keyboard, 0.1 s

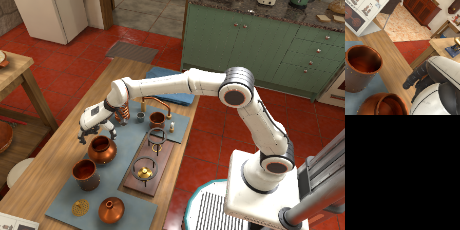R -269 848 575, -1 100 0, -97 -1 -25, 71, tips 21 3 176, 21 129 178, 9 62 105, -14 57 94, -30 55 85. Base. Camera 998, 6 75 66, 100 -7 0

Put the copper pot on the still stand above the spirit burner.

> f8
